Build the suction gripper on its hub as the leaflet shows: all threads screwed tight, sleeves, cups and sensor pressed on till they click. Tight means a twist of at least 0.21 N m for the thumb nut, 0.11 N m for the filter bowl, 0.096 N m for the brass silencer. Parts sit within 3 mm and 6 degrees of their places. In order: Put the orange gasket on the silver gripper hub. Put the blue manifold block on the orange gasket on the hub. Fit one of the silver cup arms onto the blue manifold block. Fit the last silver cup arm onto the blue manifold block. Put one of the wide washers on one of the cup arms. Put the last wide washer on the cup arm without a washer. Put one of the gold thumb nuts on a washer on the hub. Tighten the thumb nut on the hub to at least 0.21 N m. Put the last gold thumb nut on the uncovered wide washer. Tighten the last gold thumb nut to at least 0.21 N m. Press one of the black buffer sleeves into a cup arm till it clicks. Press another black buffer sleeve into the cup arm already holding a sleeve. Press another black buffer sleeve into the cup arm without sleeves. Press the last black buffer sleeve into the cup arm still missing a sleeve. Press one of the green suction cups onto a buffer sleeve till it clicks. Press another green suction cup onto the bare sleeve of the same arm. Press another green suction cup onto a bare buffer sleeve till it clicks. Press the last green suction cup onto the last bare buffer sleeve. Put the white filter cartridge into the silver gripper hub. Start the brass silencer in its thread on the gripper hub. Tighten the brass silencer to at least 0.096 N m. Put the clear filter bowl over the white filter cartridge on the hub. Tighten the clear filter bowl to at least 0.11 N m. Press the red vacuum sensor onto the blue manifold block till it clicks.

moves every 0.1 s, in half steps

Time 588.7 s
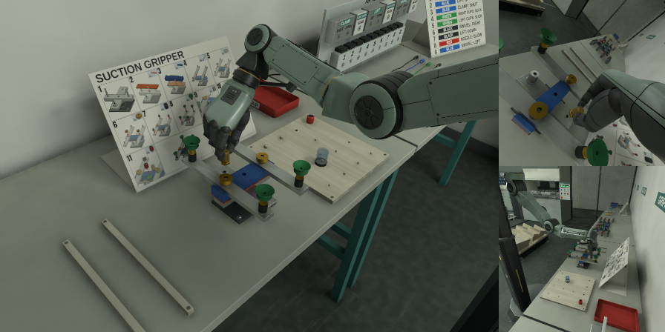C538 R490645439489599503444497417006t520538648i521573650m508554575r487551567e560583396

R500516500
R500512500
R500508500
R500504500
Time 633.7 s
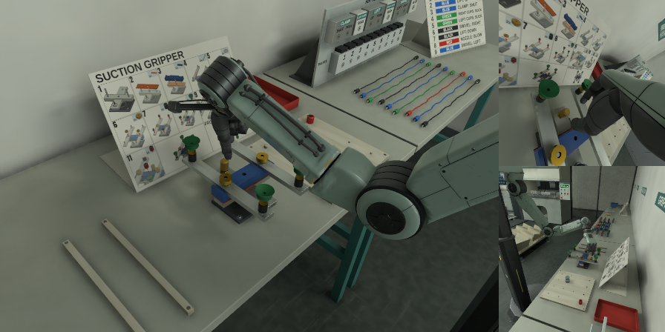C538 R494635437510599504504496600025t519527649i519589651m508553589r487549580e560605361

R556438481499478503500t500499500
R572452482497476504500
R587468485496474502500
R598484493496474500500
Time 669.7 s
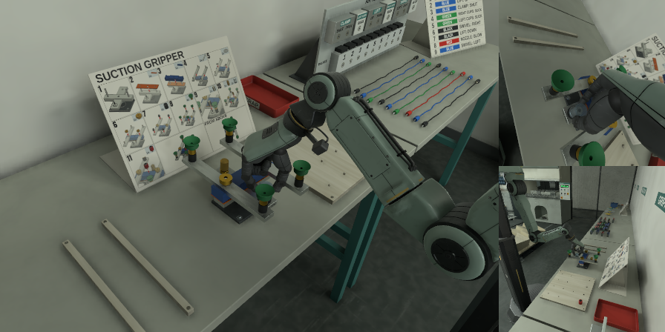C538 R514649415513599502403512519014t519533648i521579650m508553587r487549577e589618353

R501500502500576500500m500500496r500500496
R501498502500574500500t502510498i501489497m500500496r500500497
R501498502502572499500r500500497
R501498502502572499500m500500496r500500497
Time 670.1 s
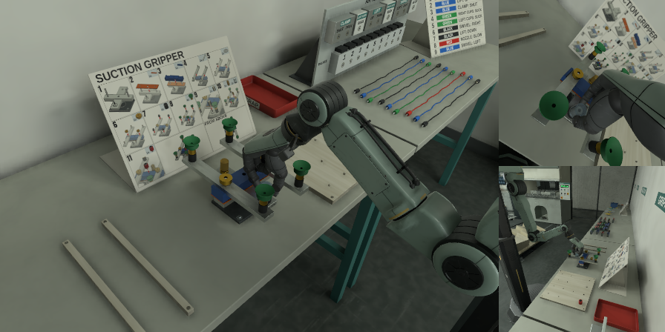C538 R514649416512599495428513568013t519533648i520579650m508553583r487549573e591620347

R500498500502574499500m500500496r500501497
R502498499502574499500
R503498501502572499500m500500497r500501497
R503498501500574500500t502510498m500500497r500501497
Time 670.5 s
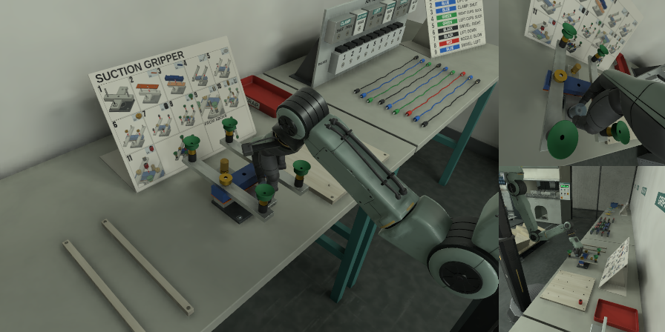C538 R514649416507599490475512596013t519533648i520578650m508553579r487550570e588619346

R502498499499578498500
R500498500499576498500t501508498i501492498m500501498
R500498500501560497500t500502499i500497499m500500501r500500501
R500498500501542497500t500499500i500501500
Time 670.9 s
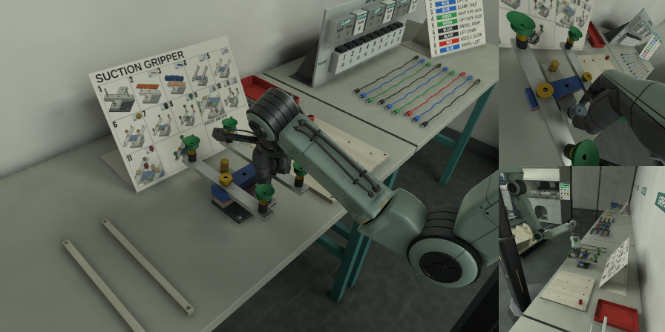C538 R514649415502599487522512597014t519533648i520579650m508553577r487551568e580617349

R500498500500522500500
Rt500499500i500501500m500500501
hold
Rt501499500i500501500
R500500500499494498500t501499500
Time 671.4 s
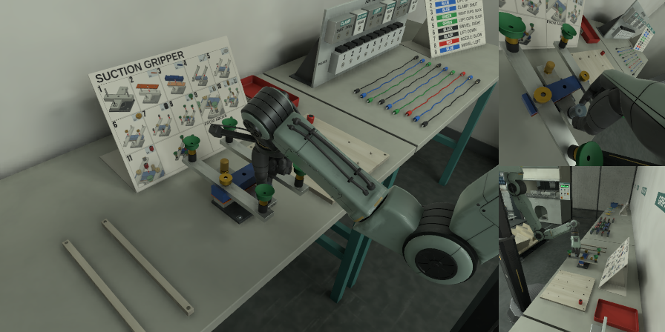C538 R514649416501599487531512594017t519531648i520581650m508553578r487551569e578616350

R500500500499464498500
R500500500500434500500
R499500498498422501500t500499500i500501500m500499503r500498504
R499500498499422503500m500498504r500498506
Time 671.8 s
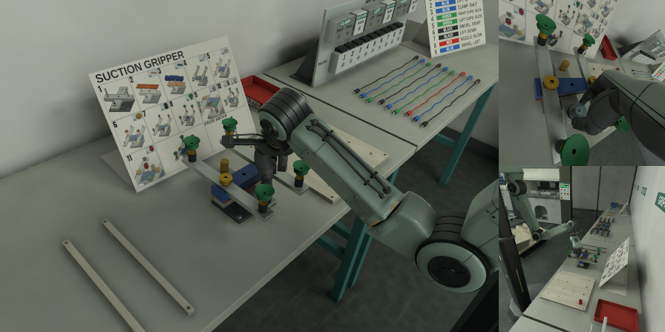C538 R514649415507599488491513599018t520530648i520582650m508553579r487550570e584618347

R499500498501424502500m500498504
R499500498501426502500m500499504r500500505
R499500498501426502500r500500504
R499500498499428503500i499501500m500500503r500500504
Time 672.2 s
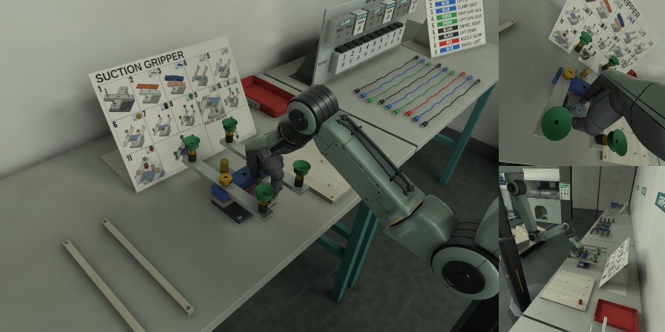C538 R514649416512599494439512578018t520530648i520583650m508551584r487549577e590620346

R499500498498428501500m500500503
R499500498500428500500
R499500498498428501500m500501502
R499500498498428501500m500501502
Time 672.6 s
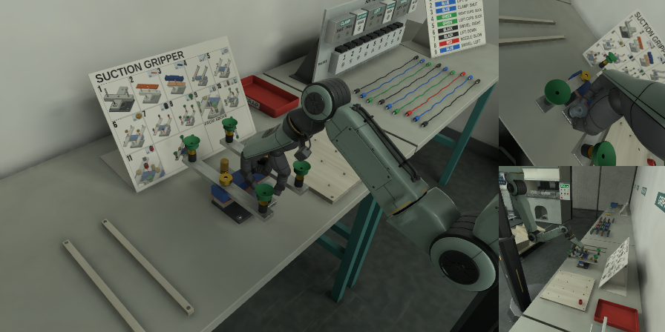C538 R514649415514599500410513541018t520530648i520584650m508550587r487549579e590619350

R502500499498426501500
R502500499498424501500m500502502
R500498500498436501500t500503500i501496500
R499498498498454501500t500506500i501493500
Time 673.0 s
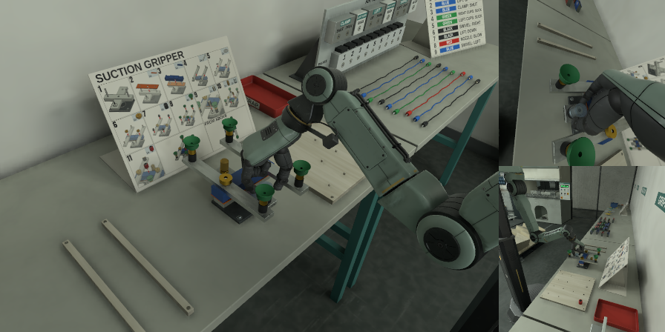C538 R514649415511599508402512482019t520530648i520583650m508552589r487549579e587617358

R500500500500498500500t499509500i501490500
R500500500500548500500t499500500i500499500
R500500500500572500500t500504498i500496498m500500498r500500498
R501502502500576500500t502508497i501492497m500500496r500500496
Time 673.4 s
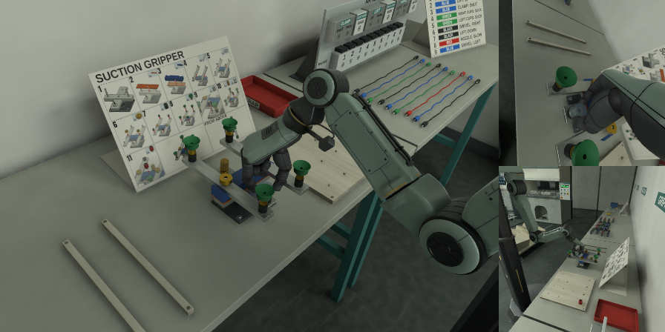C538 R514649415512599505401512504015t519532648i520580650m508553589r487549579e589618354

R499500503500576500500t502509498i501491497
R501500502500576500500t502510499i501490498m500500496r500500497
R501500502502574499500t501509498m500500496r500500497
R500498500502572499500m500500496r500500497
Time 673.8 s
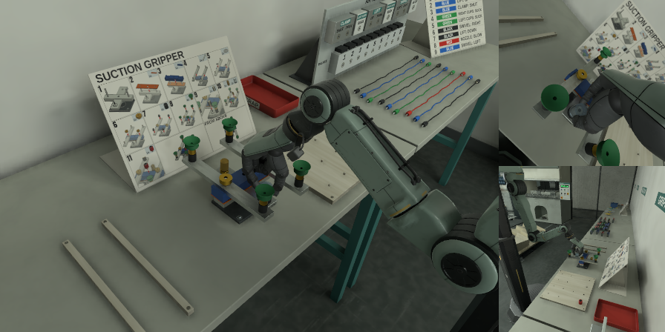C538 R514649415513599497415512552013t520534648i520579650m508553584r487549575e591620348

R500500500502572499500m500500496r500500497
R501500502500572500500m500500496r500501497
R501500502500572500500
R503500501502574499500m500500497r500501497
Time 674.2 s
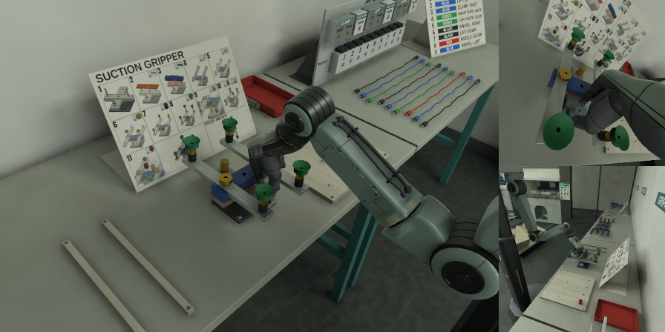C538 R514649416509599491455512589014t520533648i520579650m508553579r487549571e589619346

R502500499501576497500
R502500499499578498500m500501498r500501498
R503500501499570498500t501505499i500495499r500501500
R502500499499552498500t502500500i500499500m500500501r500500501
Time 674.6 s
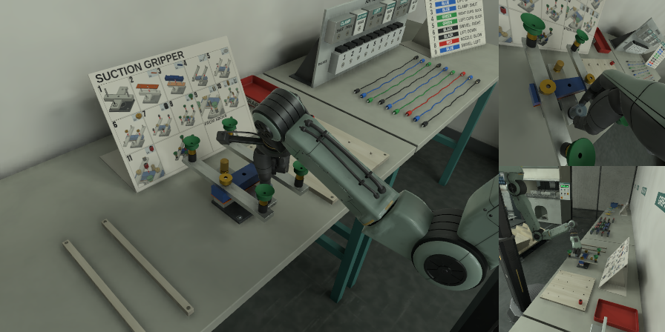C538 R514649416502599487517512598015t517533648i521579650m508554576r487551568e580617349

R502498499499532498500t503500500i500501500
Rt503499500r500499501
R500500500500502500500i500501500
R500500500t501499500
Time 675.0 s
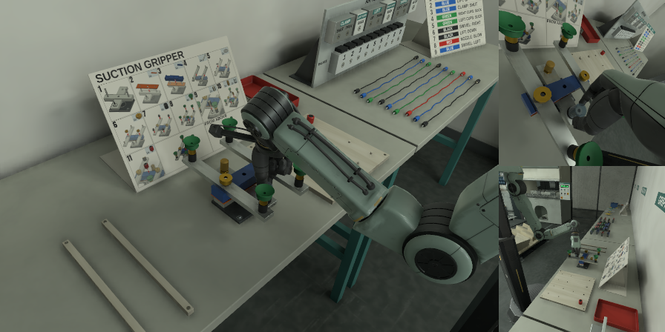C538 R515649415501599487531512594017t519531648i520581650m508553578r487550570e578616350

Ri500501500
R500500500500482500500
R497500499500448500500
R497500499500424500500m500500501r500500501
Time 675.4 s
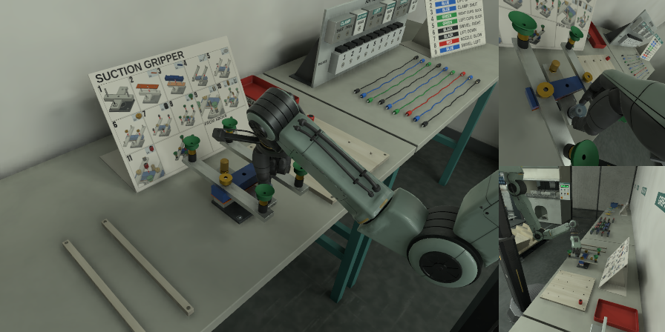C538 R514649416504599487513512598018t520531648i520582650m508553578r487550570e581617348

R499500498500420500500
R499500498501424502500i499501500m500499505r500499504
R497500499499426503500t500499501m500500507r500499506
R499500498498426501500m500500508r500499507
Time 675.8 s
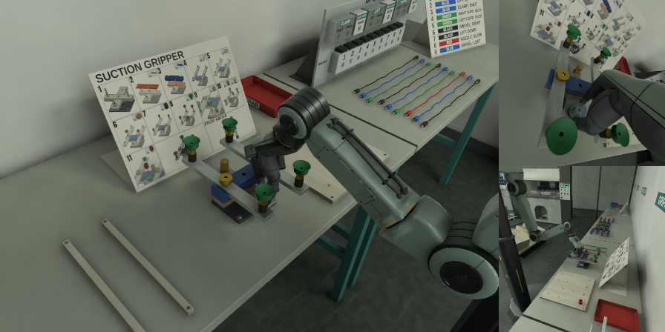C538 R514649415510599491463512592018t520530648i520582650m508552581r487549572e589619346

R500498500501428502500m500500506r500500505
R500498500501428502500r500500503
R499500498498428501500m499500502
R499500498498428501500r500500501
